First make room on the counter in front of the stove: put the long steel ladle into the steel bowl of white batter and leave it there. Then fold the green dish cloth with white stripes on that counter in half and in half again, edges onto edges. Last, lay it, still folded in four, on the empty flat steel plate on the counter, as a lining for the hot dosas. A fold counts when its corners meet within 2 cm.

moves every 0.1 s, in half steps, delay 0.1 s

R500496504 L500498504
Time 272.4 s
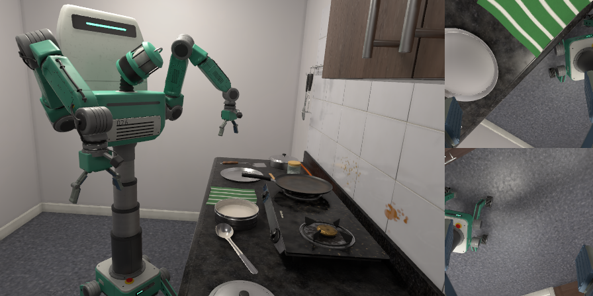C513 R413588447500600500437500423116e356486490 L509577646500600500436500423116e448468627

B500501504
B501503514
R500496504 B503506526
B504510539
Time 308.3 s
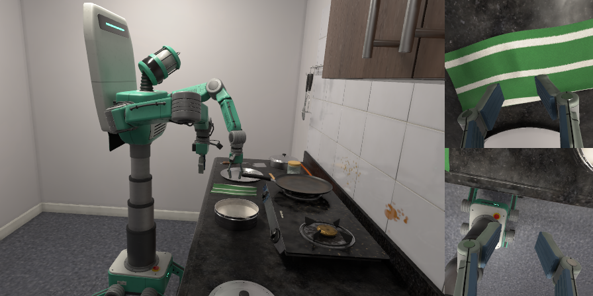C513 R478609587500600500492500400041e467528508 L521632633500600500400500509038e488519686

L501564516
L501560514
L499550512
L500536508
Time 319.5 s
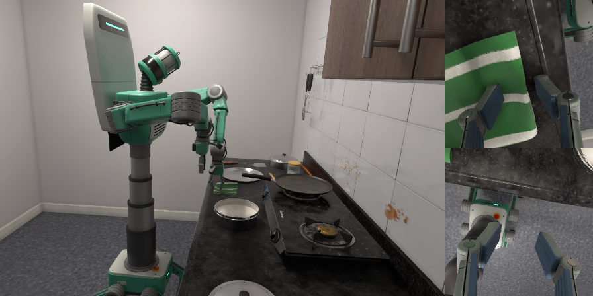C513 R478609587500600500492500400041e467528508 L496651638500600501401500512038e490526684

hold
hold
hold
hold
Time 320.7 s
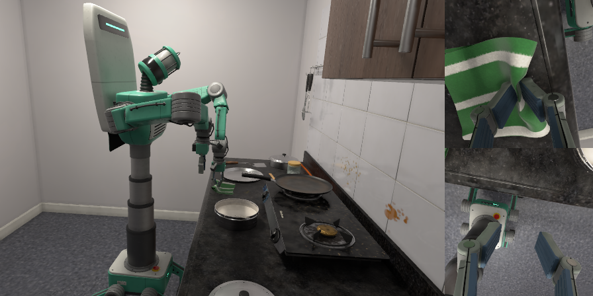C513 R478609587500600500492500400041e467528508 L498645638500600500401500512005e490522688

L538416498
L544416501500498500500
L548416507
L553428523500498500500
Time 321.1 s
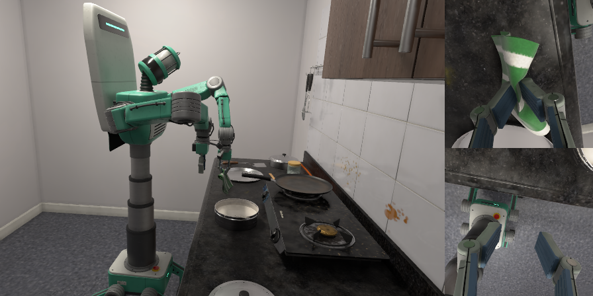C513 R478609587500600500492500400041e467528508 L507627637500600500401500511005e488514696

L558446543e499500550
L561466562500498500500e503512556
L558486575
L555496581
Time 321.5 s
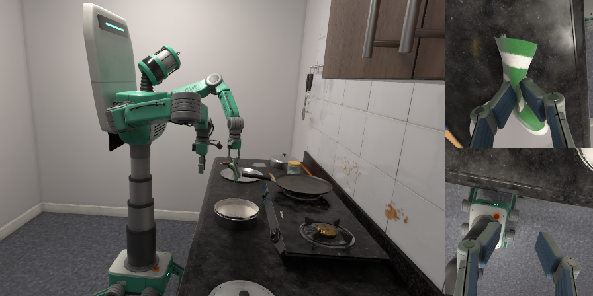C513 R478609587500600500492500400041e467528508 L520615645500600500400500509005e486512707

L553498581
L555498581
L555500579e502528542
L553500581502498500500e502532540
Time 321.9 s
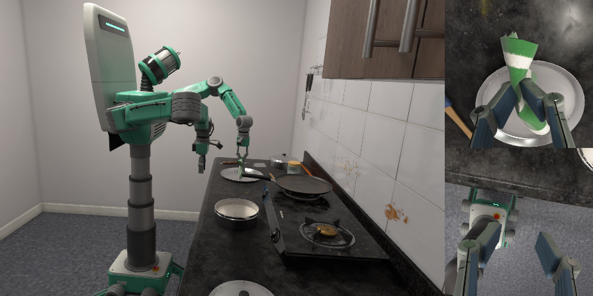C513 R478609587500600500492500400041e467528508 L532615662500600500400500509005e486515719

L553500581e502532534
L554498579
L554498579
L552498575
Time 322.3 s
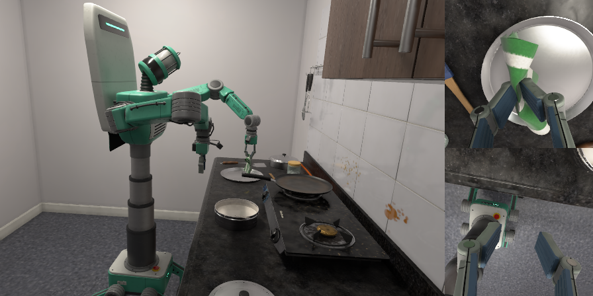C513 R478609587500600500492500400041e467528508 L545615680499600500400499508005e486521727

L546500569
L531498546
L511498519
L500494502
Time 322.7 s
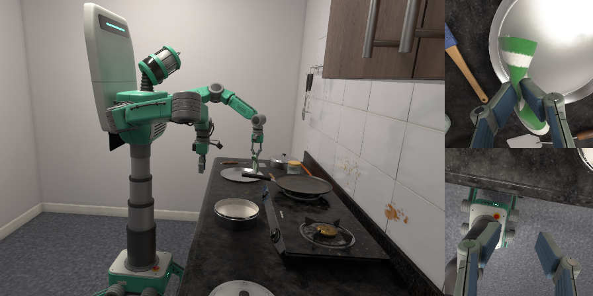C513 R478609587500600499492499400041e467528508 L555616694499600500400499508005e486526731

hold
hold
hold
hold
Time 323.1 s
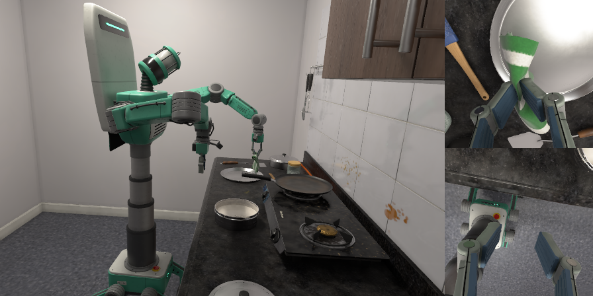C513 R478609587500600499492499400041e467528508 L556616695500600500400500508005e486526731

L496496494
hold
hold
hold
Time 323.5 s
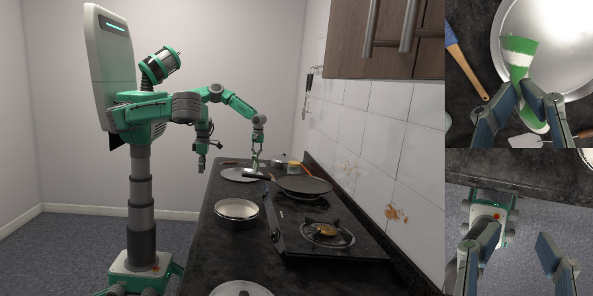C513 R478609587500600499492499400041e467528508 L555616694500600500400500508005e486526730

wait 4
L486522503498498496500
L472546506499498490500e497518524
L459552508499500482500e486504535
L452544505498500474500
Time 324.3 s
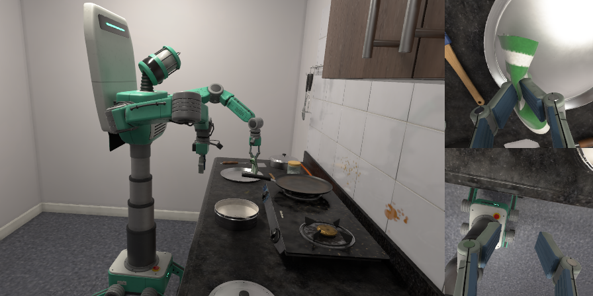C513 R478609587500600500492500400041e467528508 L552623695505600500400505507005e485527733

L448540503496500468500
L448540503498500468500
L452536501498500472500e496478492
L456534501497500476500e500496498
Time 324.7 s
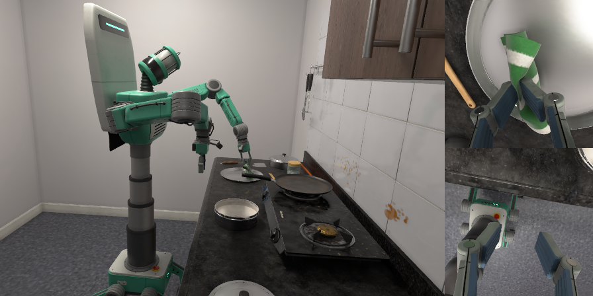C513 R478609587500600499492499400041e467528508 L541633696528596498404528507005e482520738

L456536501497500476500e496532530
L456538501498500474500e486568567
L458534504498500472500e480588577
L460530504498500470500
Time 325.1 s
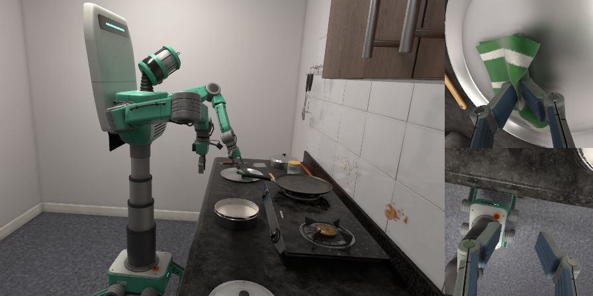C513 R478609587500600500492500400041e467528508 L532641697545589496411545507005e480526745

L462526502498500472500
L464522502497500476500
L472512500499500484515
hold
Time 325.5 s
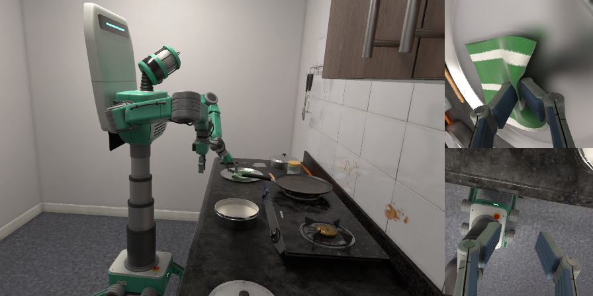C513 R478609587500600499492499400041e467528508 L524647698560580495420560506005e475542757

hold
hold
hold
hold
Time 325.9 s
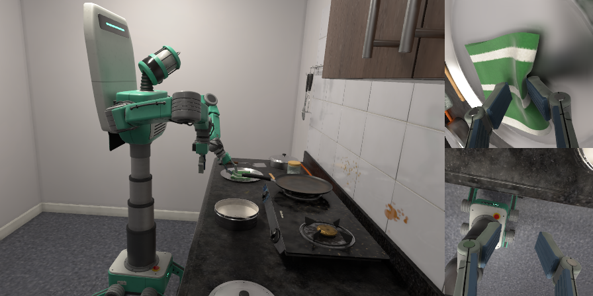C513 R478609587500600499492499400041e467528508 L523647698561579495421562506020e474544758

L490486499
L478468501500500502500
L474450500501500510514
L482438499503500522500
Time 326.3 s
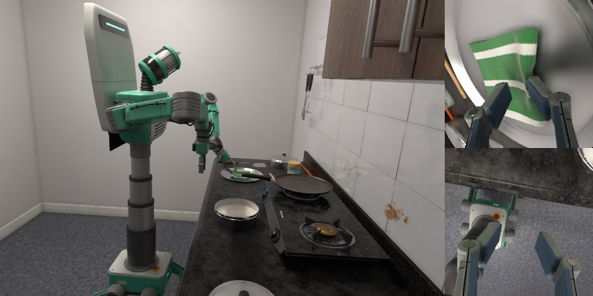C513 R478609587500600499492499400041e467528508 L520643698560580495420560506020e473542759

L492432498502500528527
L496430498502500530500
L498430498502500532517
L498428498504500532500e493406453
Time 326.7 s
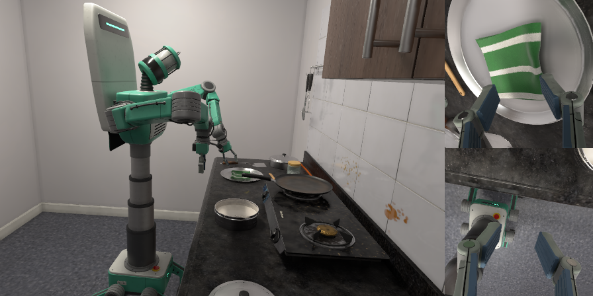C513 R478609587500600499492499400041e467528508 L519629698543590496410543507051e471524757

L498432498504500530512
L498436498502498528500
L498452496501500522500
L498476496
